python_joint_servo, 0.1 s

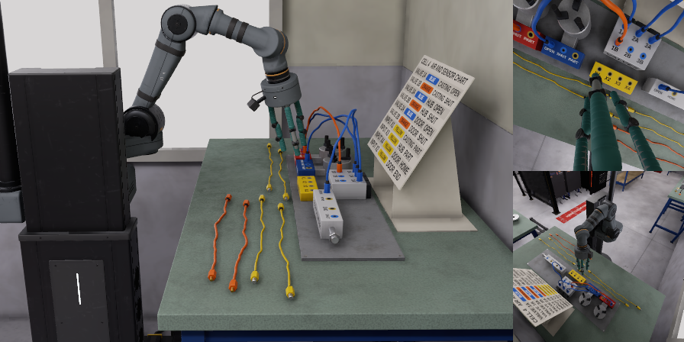R joints 50 46 17 94 -5 67 -97, 174 -534 991, 16 -23 -96, -40 -91 15, 51. Torso joints 684. Base. Camera -1540 -414 1444, 96 -1 -29, -1 -100 -1
arm.servo_j([0.876, 0.798, 0.295, 1.646, -0.094, 1.168, -1.700])
arm.gripper.move(0.051)
torso.move(0.684)
base.move(0.000, 0.000, 0.000)

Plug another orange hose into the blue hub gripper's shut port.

arm.servo_j([0.946, 0.799, 0.294, 1.636, -0.061, 1.318, -1.734])
